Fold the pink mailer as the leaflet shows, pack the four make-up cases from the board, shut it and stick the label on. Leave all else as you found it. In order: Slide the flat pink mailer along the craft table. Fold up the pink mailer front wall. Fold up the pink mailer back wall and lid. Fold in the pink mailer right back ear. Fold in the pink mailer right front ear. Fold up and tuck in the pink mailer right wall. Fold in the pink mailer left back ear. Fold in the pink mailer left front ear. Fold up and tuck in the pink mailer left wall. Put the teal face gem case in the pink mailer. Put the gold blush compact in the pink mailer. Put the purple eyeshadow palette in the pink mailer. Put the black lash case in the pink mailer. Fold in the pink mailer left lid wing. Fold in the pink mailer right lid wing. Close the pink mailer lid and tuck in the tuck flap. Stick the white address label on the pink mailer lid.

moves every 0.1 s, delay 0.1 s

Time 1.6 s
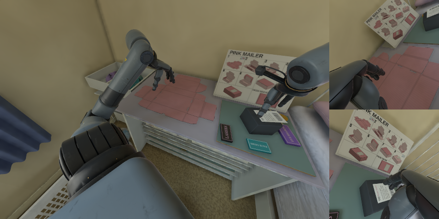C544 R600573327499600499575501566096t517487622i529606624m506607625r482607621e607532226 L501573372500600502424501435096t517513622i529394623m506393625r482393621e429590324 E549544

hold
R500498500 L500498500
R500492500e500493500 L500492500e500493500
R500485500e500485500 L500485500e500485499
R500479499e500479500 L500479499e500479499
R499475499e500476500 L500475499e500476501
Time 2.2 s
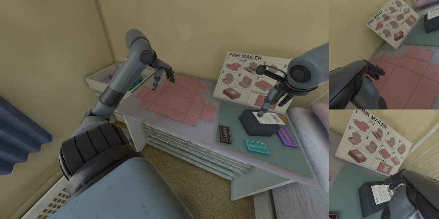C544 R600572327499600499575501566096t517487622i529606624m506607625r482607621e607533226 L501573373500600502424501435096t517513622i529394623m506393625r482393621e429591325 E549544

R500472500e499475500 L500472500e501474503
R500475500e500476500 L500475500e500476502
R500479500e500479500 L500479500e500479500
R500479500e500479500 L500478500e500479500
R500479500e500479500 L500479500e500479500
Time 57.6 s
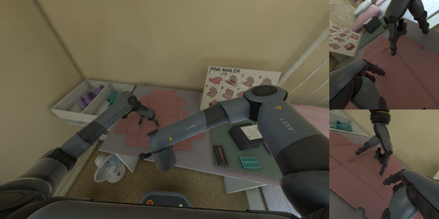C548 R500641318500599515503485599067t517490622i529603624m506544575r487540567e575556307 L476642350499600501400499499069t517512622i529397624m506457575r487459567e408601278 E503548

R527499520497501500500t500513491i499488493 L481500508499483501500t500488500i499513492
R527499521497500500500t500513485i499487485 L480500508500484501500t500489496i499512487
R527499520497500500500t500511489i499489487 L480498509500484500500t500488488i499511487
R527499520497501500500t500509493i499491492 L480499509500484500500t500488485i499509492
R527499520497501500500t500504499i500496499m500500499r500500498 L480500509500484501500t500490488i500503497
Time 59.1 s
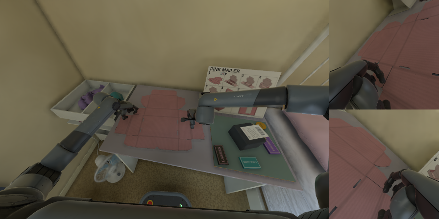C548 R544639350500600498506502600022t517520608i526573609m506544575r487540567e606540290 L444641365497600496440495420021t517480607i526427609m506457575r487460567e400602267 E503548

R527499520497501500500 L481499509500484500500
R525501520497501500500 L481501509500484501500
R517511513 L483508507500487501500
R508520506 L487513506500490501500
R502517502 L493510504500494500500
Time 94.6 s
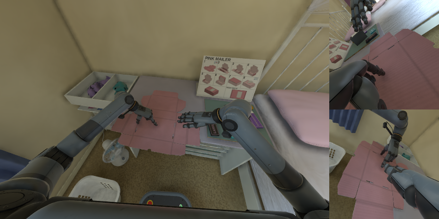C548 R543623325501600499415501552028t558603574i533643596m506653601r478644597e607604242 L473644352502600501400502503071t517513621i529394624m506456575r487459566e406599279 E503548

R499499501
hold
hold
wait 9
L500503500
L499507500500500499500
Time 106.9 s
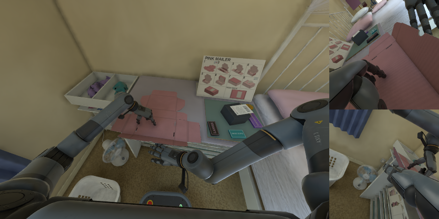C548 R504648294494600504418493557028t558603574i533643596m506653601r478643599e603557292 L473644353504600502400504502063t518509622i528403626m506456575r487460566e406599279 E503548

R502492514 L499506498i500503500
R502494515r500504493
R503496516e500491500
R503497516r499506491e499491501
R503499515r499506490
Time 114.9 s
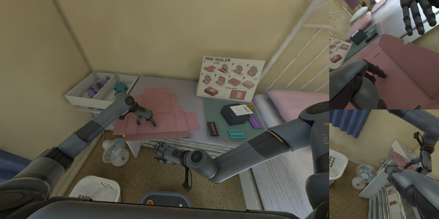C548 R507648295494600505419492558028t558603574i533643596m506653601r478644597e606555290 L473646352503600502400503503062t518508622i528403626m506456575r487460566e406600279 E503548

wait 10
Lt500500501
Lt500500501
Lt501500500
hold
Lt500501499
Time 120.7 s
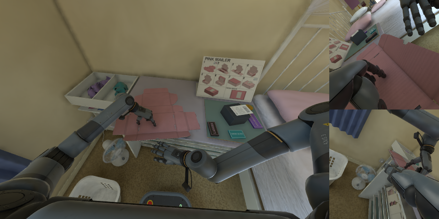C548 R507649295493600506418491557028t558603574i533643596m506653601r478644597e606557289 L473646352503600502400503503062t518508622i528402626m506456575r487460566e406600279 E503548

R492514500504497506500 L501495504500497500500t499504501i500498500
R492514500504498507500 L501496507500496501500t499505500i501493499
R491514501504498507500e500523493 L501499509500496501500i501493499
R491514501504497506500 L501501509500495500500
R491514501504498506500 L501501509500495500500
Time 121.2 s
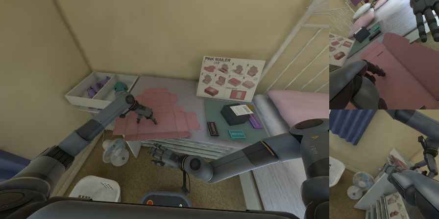C548 R501656296481597512418477552028t558603574i533643596m506653601r478644597e607569285 L474644355502600501400502497070t517513622i529396624m506456575r487460566e407599280 E503548

R490512503504500506500 L501500509500495501500
R488510504503501505500 L502500509500495501500
R487508505503501505500 L501501509500495500500
R487507506503502505500 L501502509500496500500
R487507507503503505500 L500505505
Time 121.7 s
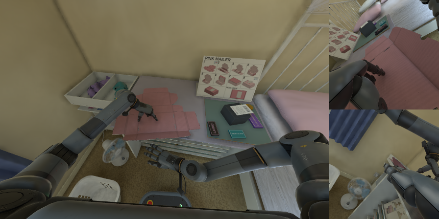C548 R495662298471594519420466549028t558603574i533643596m506653601r478644597e605580282 L474644360501600501401501488071t517513622i529395624m506456575r487459566e409599282 E503548

R487506506503503505500e490514499 L500507501500499501500
R492504504e493508500 L500506500
Re498502500
L500503500500500500500t499500500
hold
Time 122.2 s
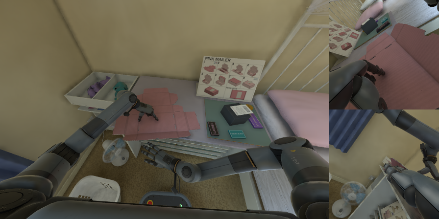C548 R490664301466591523424459551028t558603574i533643596m506653601r478644597e602586281 L474646361501600501401501486072t517514622i529394624m506456575r487460566e410599283 E503548

Lt499499500
L500503499
L500506499
L500508500
L500509500
L499510500
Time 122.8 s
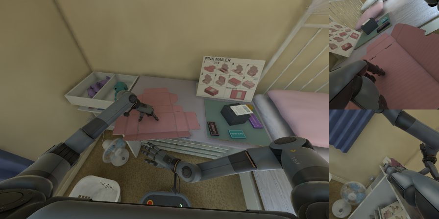C548 R490664301466591523424459551028t558603574i533643596m506653601r478644597e602586281 L475646362501600502401501485071t517514621i529395624m506456575r487460566e410600283 E503548

L499511499t500498501
L499512499
hold
Lt500497501
L499513500
Li500501500
Lt500496501
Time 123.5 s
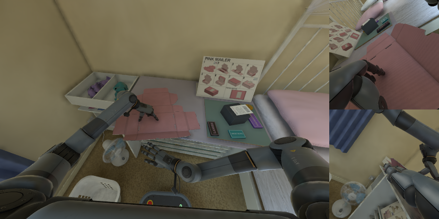C548 R490664301466591524424459551028t558603574i533643596m506653601r478644597e601586282 L475646362502600502401502486072t517514621i529394624m506456575r487459566e410600284 E503548

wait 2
Lt500496501
hold
Lt500498500i500502501
Lt499500500
Lt499502499
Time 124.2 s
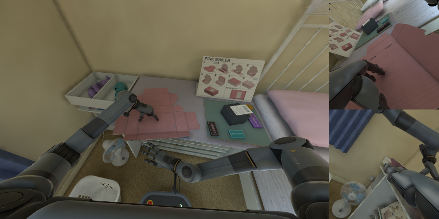C548 R490664301466591524424459551028t558603574i533643596m506653601r478644597e602586282 L475646362502600502401502486072t517513621i529394623m506456575r487460566e410600284 E503548

Lt499503499i500503501
Li500503501
L499512499t499502499i500504501
L499513499
Li499504501
Li499505501
Li499506501
Li499507502
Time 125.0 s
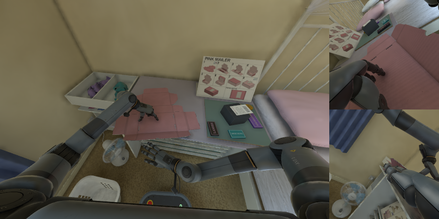C548 R490664301466591524424459551028t558603574i533643596m506653601r478644597e601586282 L475646362503600502401503486073t517516619i529396624m506456575r487460566e410600283 E503548

Li499508502
Li499510503
Li499511503
Li499512503
Li499513503
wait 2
R500500506
R499500511
R499500513
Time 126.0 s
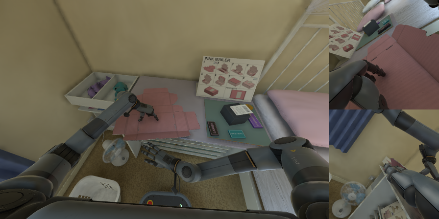C548 R490664301466591524424459551028t558603574i533643596m506653601r478644597e601586282 L475646362504600502401504485073t516517619i529398625m506456575r487460566e410600283 E503548

R499499512
R499496510
R499493507
R499492506
R500491506e501492505
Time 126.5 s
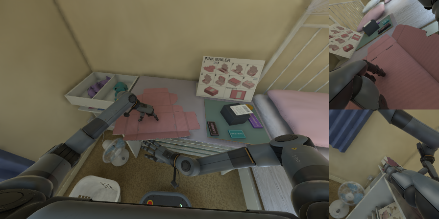C548 R490662306466591524424459551028t558603574i533643596m506653601r478644597e601585283 L475646362504600502401504485073t516517619i529398625m506456575r487460566e410600283 E503548

R500491508e501491506
R499492509
R499492510r500502498
R499492510r500503497
R499493512
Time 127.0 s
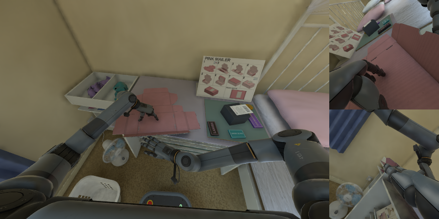C548 R490657309466591523424459550028t558603574i533643596m506653601r478642600e602581285 L475646362504600502401504485073t516517619i529398625m506456575r487460566e410600283 E503548

R499494513
R499495514
R499496515 Lt501500500
R499497516
R499498516r499505494e498496504
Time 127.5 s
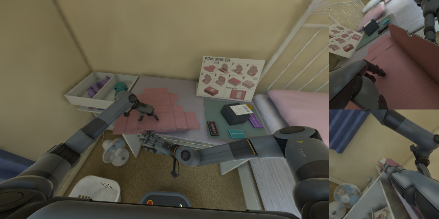C548 R489654314466591523424459550028t558603574i533643596m506653601r479640602e602578287 L475646362504600502401504485074t516517619i529398625m506456575r487460566e410600283 E503548

R499499516r499506493e497497504
R499500516r499507492e498499502
R499502515r499508491e498501501
R500503514r499506491e498502501
R500503510e499502501
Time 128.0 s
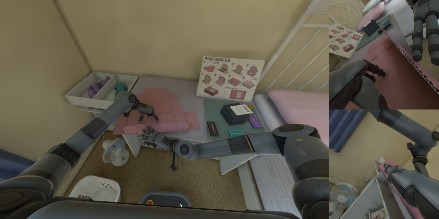C548 R489654320466591524424459550028t558603574i533643596m506653601r478646596e601578288 L475646362504600502401504485074t516517619i529398625m506456575r487460566e410600283 E503548

R500502506r500501497e499501501 L496514499
Rr500501498e499500501
Rr500500499
Rr500500499
Rr500500499
Rr500502495
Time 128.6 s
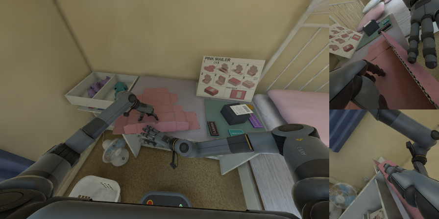C548 R489653322466591524424458549028t558603574i533643596m506653601r478646595e600578288 L475646362504600502401504486074t516517619i529398624m506456575r487460566e410600283 E503548

Rr500499499
Rr500502495
Rr500499499
Rr500501495
Rr500499498
Rr500502494
Rr500502494
Rr500502496
Rr500501499
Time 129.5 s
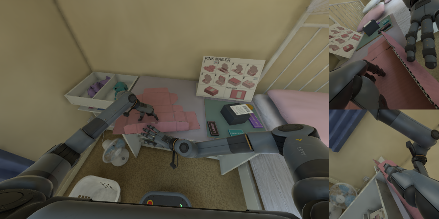C548 R489654322466591524424458550028t558603574i533643596m506653601r478647590e600578288 L475646362504600502401504486074t516517619i529398624m506456575r487460566e410600283 E503548

Rr500500501
Rr500500502
Rr500499503
Rr500499503
Rr500498503
Rr500498503
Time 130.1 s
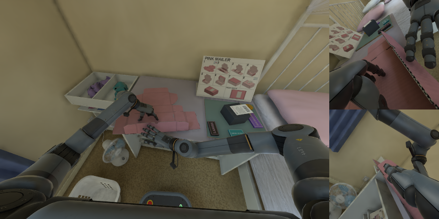C548 R489654322466591524424458550028t558603574i533643596m506653601r478648591e600578288 L475646362504600502401504486074t516517619i529398624m506456575r487460566e410600283 E503548

Rr500498504
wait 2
Rr501497504
Rr501496505
Rr501496506
Rr501495506
Rr501495506
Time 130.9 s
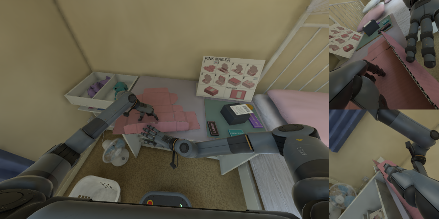C548 R489653322466591525424458550028t558603574i533643596m506653601r478647594e600578288 L475646362504600502401504486074t516517619i529398624m506456575r487460566e410600283 E503548

Rr501494507
hold
hold
Rr501497503
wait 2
Rr501496504 Lt502500501
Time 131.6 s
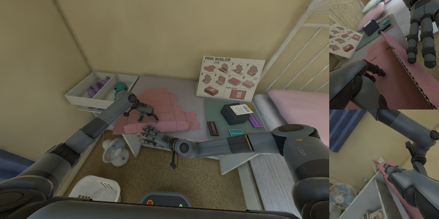C548 R489653322466591525424458550028t558603574i533643596m506653601r478644597e600578288 L475646362504600502401504486074t516517619i529398624m506456575r487460566e410600283 E503548

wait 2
Lt501499500
Rr500497503
hold
Rr500498503
hold
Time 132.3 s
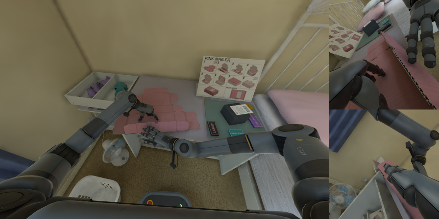C548 R489653322466591525424458550028t558603574i533643596m506653601r478643598e600578288 L475646362504600502401504486074t517518618i529398624m506456575r487460566e410600283 E503548

Rr500498502
Rr500498502
hold
Rr500498502
hold
Rr500498501 Lt500499501
Rr500499501
hold
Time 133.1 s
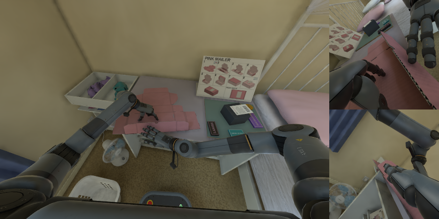C548 R489653322466591525424458550028t558603574i533643596m506653601r478644597e600578288 L475646362504600502401504486074t517518619i529398624m506456575r487460566e410600283 E503548

hold
R500504504
R500505507
R500505508
R499506508
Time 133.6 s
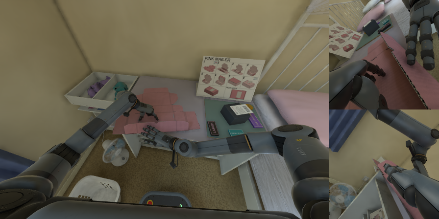C548 R489654323466591524424458550028t558603574i533643596m506653601r478644597e600578288 L475646362504600502401504485074t516518619i529398624m506456575r487460566e410600283 E503548

hold
hold
R500503503
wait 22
R501501499
R501499494
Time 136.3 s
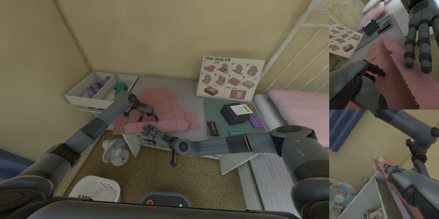C548 R488655324466591525424458550028t558603574i533643596m506653601r478644597e600579288 L475646362504600502401504485075t516518619i529398624m506456575r487460566e410600283 E503548

R501499492
R501499491
R501500491e501496501
R500501491e500497501
R500502491e501499499
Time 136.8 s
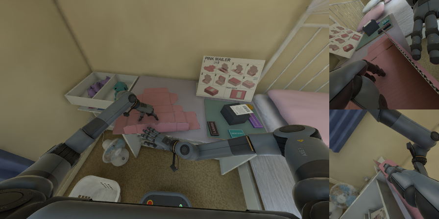C548 R489653319466591524424458550028t558603574i533643596m506653601r478644597e601578288 L475646362504600502401504486075t516518619i529397624m506456575r487460566e410600283 E503548

R500504490e501501498
R500504491e501502498
R500503491e501503498
Rr500501500e501502499
R500502499r500501499
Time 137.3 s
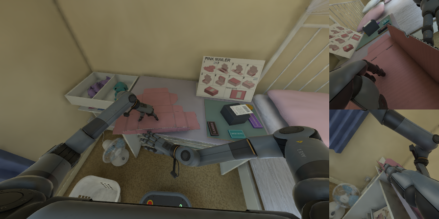C548 R489655313466591524424459551028t558603574i533643596m506653601r478643599e602579287 L475646362504600502401504486075t516518619i529398624m506456575r487460566e410600283 E503548

hold
Rr500501498
Rr500501499
hold
hold
